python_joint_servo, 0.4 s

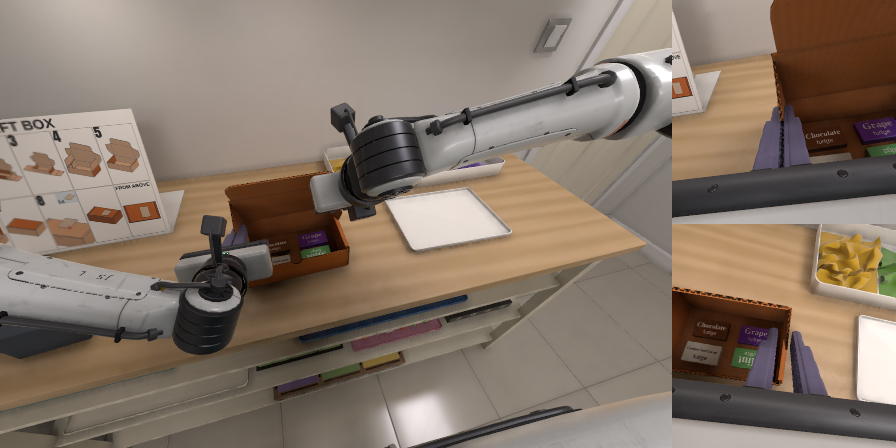R joints 110 35 -107 123 59 -74 91, 515 -103 1001, 65 4 -76, 7 -100 1, 18. L joints 94 27 -119 127 14 -92 117, 531 103 951, 91 3 -42, 3 -100 -1, 2. Torso joints 354. Base. Camera 149 -18 1325, 69 -15 -71, -22 -98 0
right.servo_j([1.919, 0.607, -1.869, 2.149, 1.037, -1.299, 1.588])
right.gripper.move(0.018)
left.servo_j([1.634, 0.466, -2.082, 2.208, 0.241, -1.603, 2.042])
left.gripper.move(0.002)
torso.move(0.354)
base.move(0.000, 0.000, 0.000)

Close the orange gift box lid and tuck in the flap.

right.servo_j([2.060, 0.817, -1.781, 2.054, 1.542, -1.219, 0.789])
right.gripper.move(0.030)
left.servo_j([1.631, 0.469, -2.082, 2.204, 0.241, -1.600, 2.045])
left.gripper.move(0.000)
torso.move(0.355)
